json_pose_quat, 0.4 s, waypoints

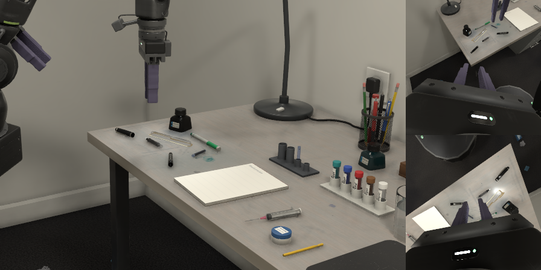R 371 -455 884, -1 0 -100, 90 44 0, 28. L 403 -155 939, 24 -64 -73, -97 -9 -24, 30. Camera -1156 -909 1348, 92 19 -33, 22 -98 3
{"right": {"position": [0.371, -0.455, 0.884], "rotation": [0.004, -0.531, -0.847, 0.000], "gripper": 0.028}, "left": {"position": [0.403, -0.155, 0.939], "rotation": [0.154, 0.658, -0.658, 0.333], "gripper": 0.030}}

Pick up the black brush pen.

{"right": {"position": [0.377, -0.456, 0.865], "rotation": [0.001, -0.653, -0.758, 0.000]}, "left": {"position": [0.387, -0.191, 0.927], "rotation": [0.284, 0.741, -0.476, 0.379]}}
